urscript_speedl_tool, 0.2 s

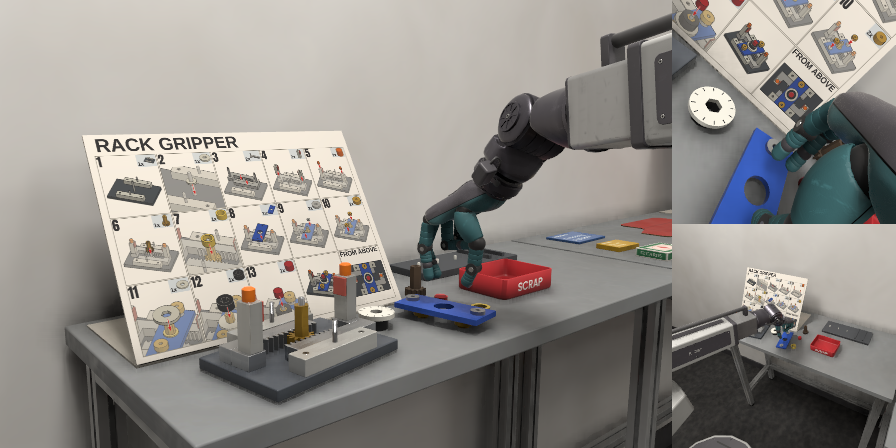R 155 208 841, 0 100 -1, -70 0 72, 42, tips 15 18 122, 24 75 123, 7 75 123, -9 31 78, -19 32 70. Camera 280, 0 16 99, 100 1 0

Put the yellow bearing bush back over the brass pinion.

speedl(in_tool([-0.201, -0.034, 0.087, -0.01, 0.02, -0.16]), a=5)
rq_move(140)
set_thumb([0.000, 0.000, 0.000])
set_index([-0.001, 0.005, -0.001])
set_middle([0.000, 0.000, 0.000])
set_ring([0.000, 0.000, 0.000])
set_little([0.000, 0.000, 0.000])
